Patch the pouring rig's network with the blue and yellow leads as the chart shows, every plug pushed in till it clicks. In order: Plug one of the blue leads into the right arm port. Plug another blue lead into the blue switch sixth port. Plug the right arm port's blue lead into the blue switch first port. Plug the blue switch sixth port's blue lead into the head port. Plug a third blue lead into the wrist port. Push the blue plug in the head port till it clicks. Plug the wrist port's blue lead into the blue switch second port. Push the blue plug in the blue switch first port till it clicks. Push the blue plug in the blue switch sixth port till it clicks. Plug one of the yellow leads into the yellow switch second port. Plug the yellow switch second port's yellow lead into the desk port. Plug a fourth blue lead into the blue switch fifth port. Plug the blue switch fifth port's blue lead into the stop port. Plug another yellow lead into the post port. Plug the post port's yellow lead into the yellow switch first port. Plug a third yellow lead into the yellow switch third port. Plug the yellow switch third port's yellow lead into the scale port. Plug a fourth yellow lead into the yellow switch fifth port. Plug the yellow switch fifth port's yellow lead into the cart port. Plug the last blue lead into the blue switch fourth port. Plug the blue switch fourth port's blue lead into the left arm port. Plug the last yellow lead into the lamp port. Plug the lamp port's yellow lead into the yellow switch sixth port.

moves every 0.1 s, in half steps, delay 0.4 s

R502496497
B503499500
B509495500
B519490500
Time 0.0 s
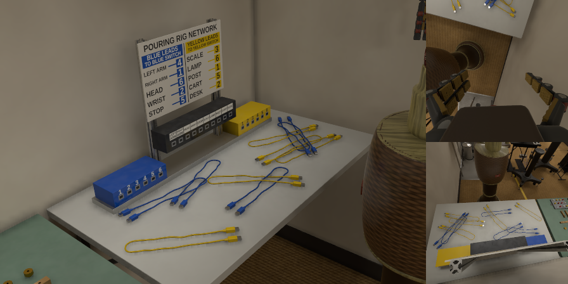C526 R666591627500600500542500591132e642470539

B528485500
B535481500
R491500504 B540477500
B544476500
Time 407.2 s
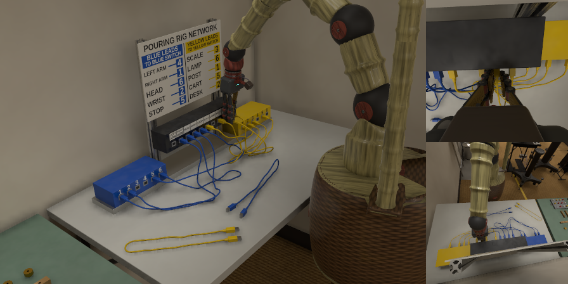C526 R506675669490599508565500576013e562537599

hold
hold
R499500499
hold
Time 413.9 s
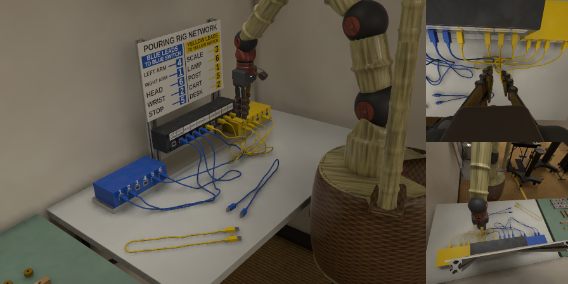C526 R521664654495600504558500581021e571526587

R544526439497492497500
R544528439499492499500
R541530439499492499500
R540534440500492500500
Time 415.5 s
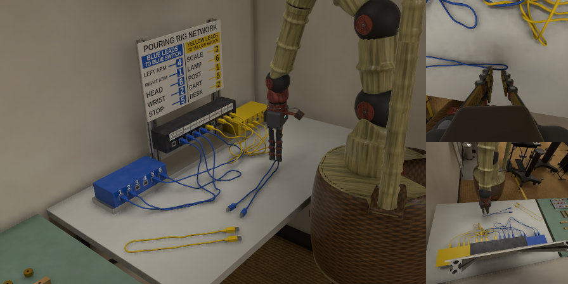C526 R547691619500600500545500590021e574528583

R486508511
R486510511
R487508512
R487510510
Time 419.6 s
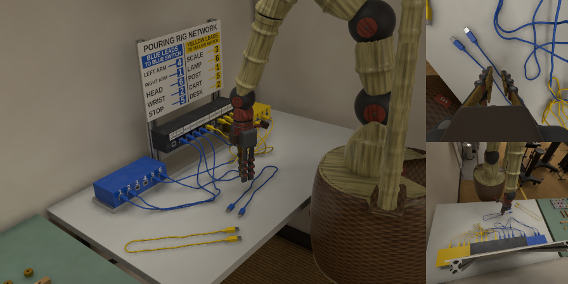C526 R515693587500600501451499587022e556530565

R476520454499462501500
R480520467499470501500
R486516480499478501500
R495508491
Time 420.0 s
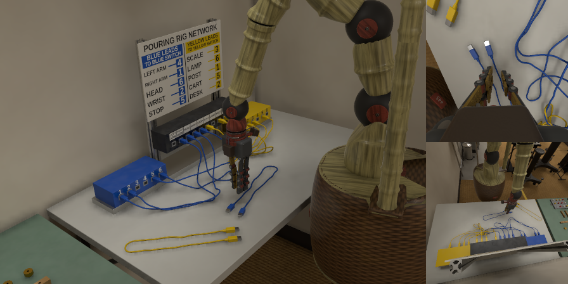C526 R509696575500600500429500570022e550532560

R499500499499496501500
hold
hold
hold
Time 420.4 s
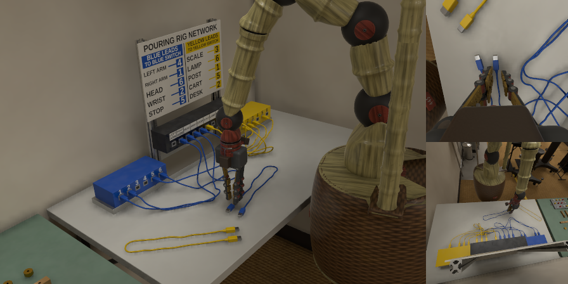C526 R505701567500600500415500553022e545536556

hold
hold
R503498503
hold
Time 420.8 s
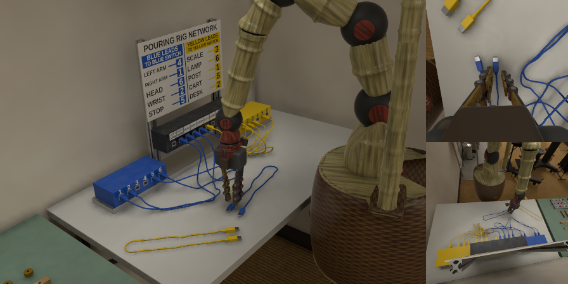C526 R504701567500600500414500552022e544536556

hold
R503496500
hold
hold
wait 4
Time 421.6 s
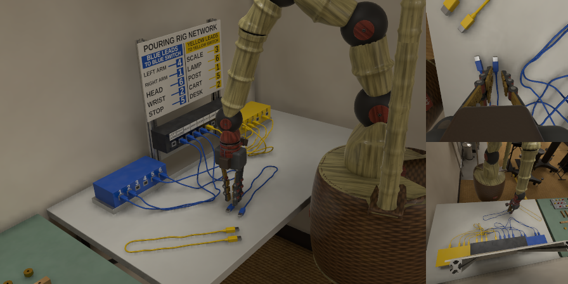C526 R504701567500600500414500552022e544536556

R503500500
R504504499
R504508496500498500500
R503512497
R504512499
R504512502
R503508503
R501506501
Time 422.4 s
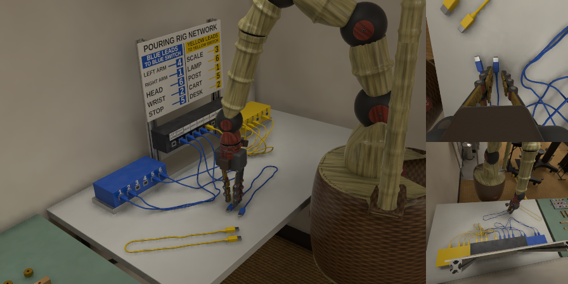C526 R504703566500600500414500551022e543537556

hold
hold
hold
R503498500500500500486
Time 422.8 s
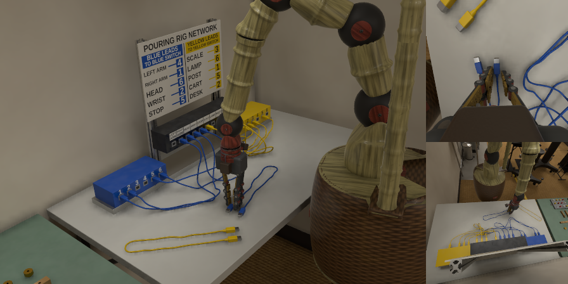C526 R505706566500600500414501551022e541539557

hold
hold
hold
hold
hold
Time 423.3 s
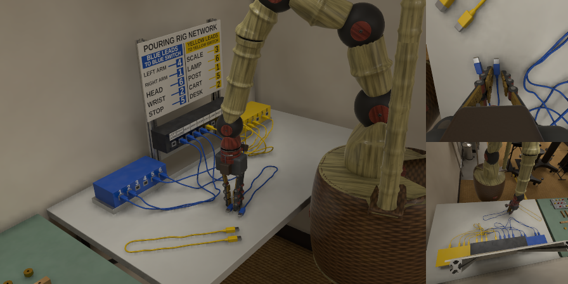C526 R505706566500600500414500551022e541539557

hold
hold
hold
hold
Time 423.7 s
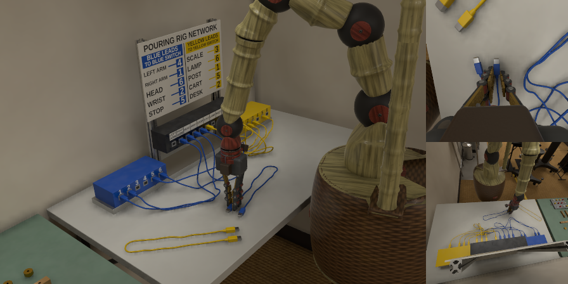C526 R505706566500600500414500551014e541540557

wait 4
R500484503500502500500
R496470504500506500500
R484458504500516500500
R476458504500526500500
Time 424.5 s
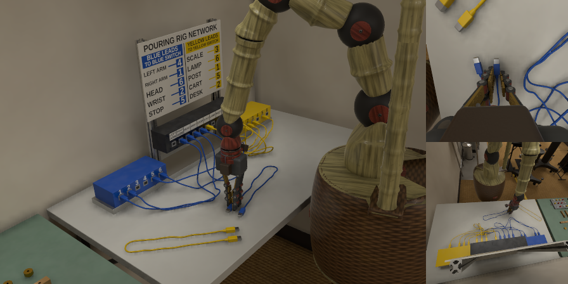C526 R505706566500600500414500551014e541540557

R466464502500532500500
R459474500500536500500
R459482498500538500500
R458486496499538501500
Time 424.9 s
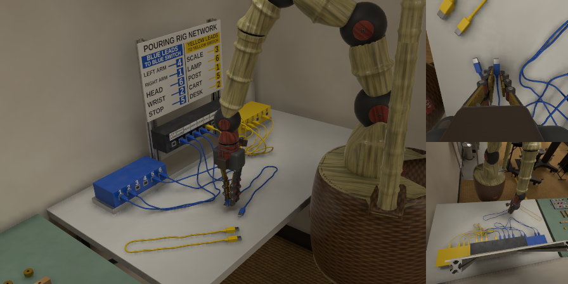C526 R502701567500600500418500557014e544537556

R458488496499536501500
R459492498499536501500
R459494498500538500500
R458494499501538501500
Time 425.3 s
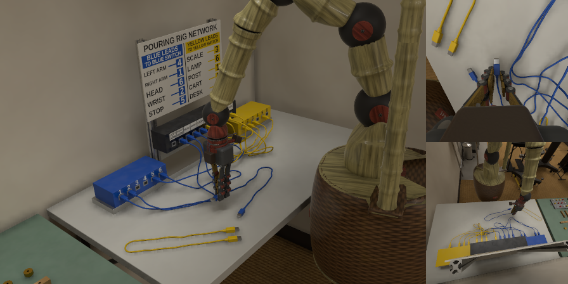C526 R494696566500600500435500576014e543535555

R459494500501538501500
R462494500499536501500
R460494502499536501500
R463496502499538501500
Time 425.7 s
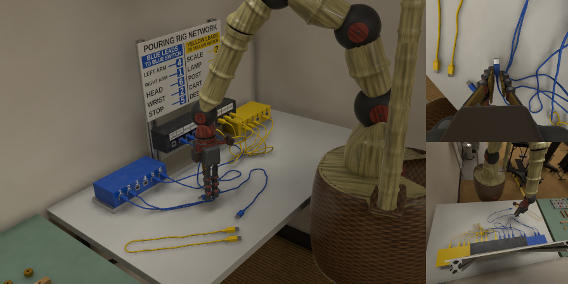C526 R484695566500600500458500591014e540537554

R463496502501538501500
R462496503501538501500
R460496505500538500500
R460496507499538501500
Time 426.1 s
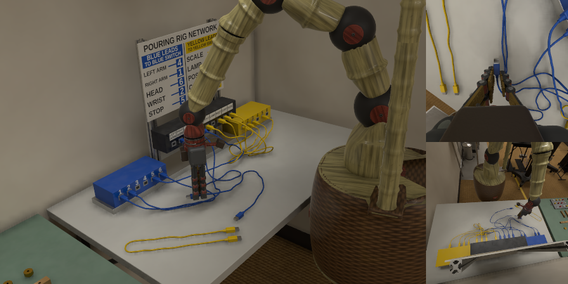C526 R476695566500600500483500598014e536539554

R459496512500536503500
R459496514501536501500
R456496520500538500500
R451498524500538500500
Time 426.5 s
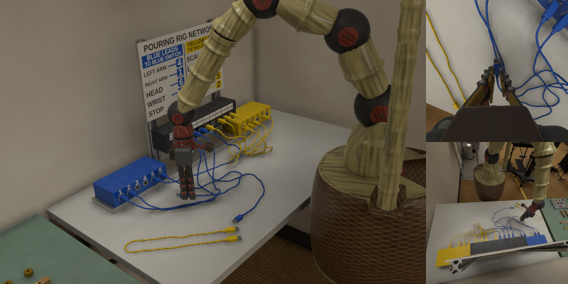C526 R467695566500600500510500600014e532542554

R450500531500536503500
R451502533500534503500
R452500534500530503500
R453500531500526500500
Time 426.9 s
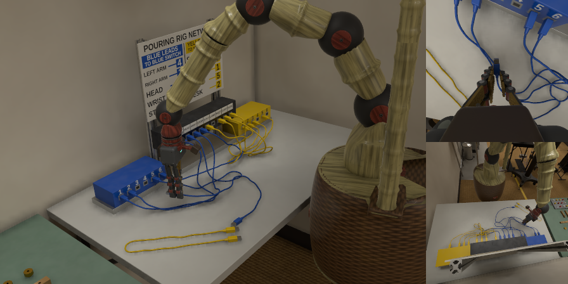C526 R458694570500600500536500593014e528546555

R452500534500522500500
R454498536501516501500
R467496532500510503500
R480494522500506503500
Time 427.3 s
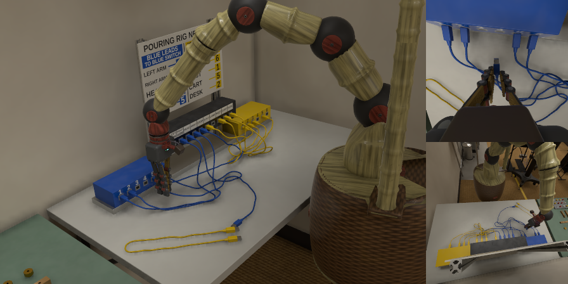C526 R447695576499600500556500583014e523552558

R491494511
R498496504
Re482508504
hold
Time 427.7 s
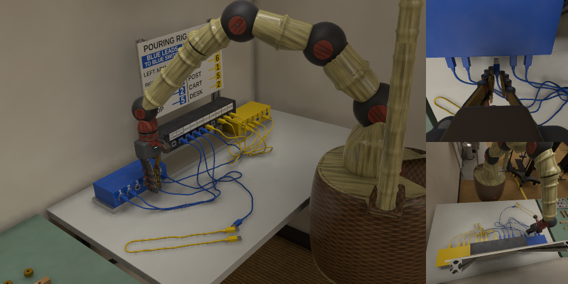C526 R439696583500600500564500576014e518558562

hold
R503496500500500500500
hold
hold
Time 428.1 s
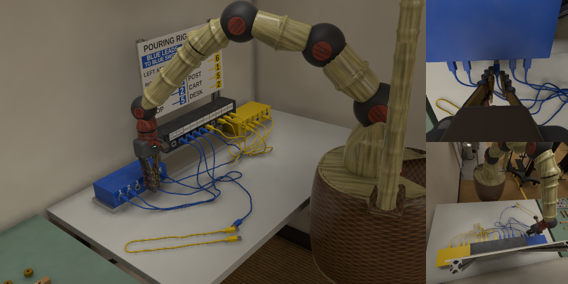C526 R438696584499600500565501576014e517559562

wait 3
R501496504
hold
R500496506
R500496506
R500496506
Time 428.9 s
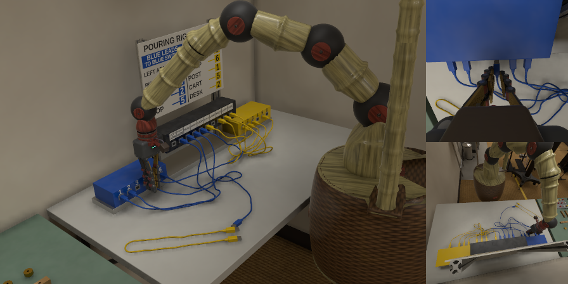C526 R438696583499600500565500576014e517559562

R500496506500500500500
R497496506
R496496507
R496496507
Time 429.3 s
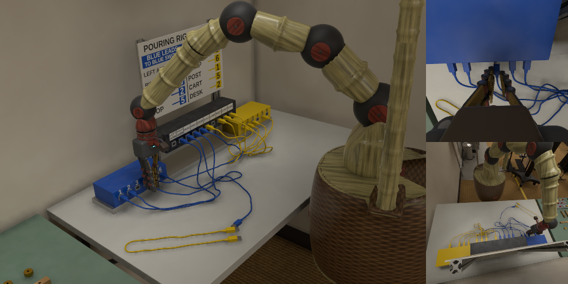C526 R437696584499600500565500576014e517559563

R496496507
hold
R497496506
R497496506
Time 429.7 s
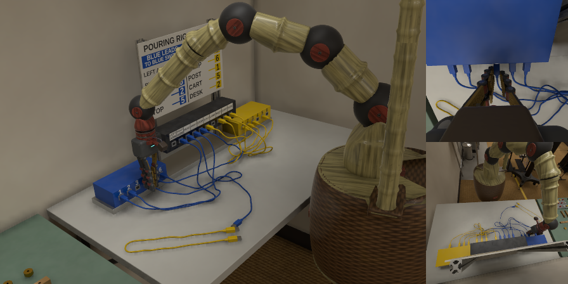C526 R436696585500600500565500576014e516560563

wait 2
R496496507501500501500
R494496508
R491498511503500503500
R490498512
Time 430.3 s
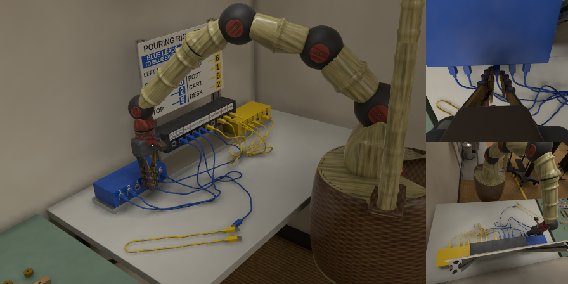C526 R436696585500600500565500576014e516561564

R490498512
R487498515501500504500
R485498517503500506500
hold
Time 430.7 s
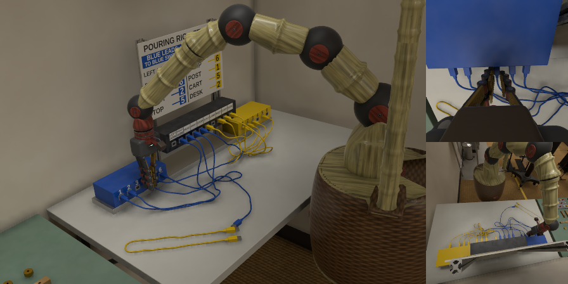C526 R435696586500600500564500576014e515561564

R485496517
hold
R485496517
hold
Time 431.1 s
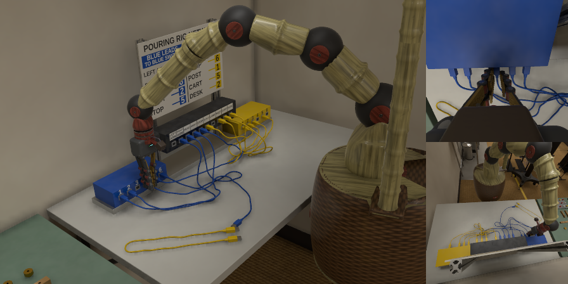C526 R435696586500600500564500577014e515563564

hold
R491494511504502504500
R496494507
R501494501503500503500
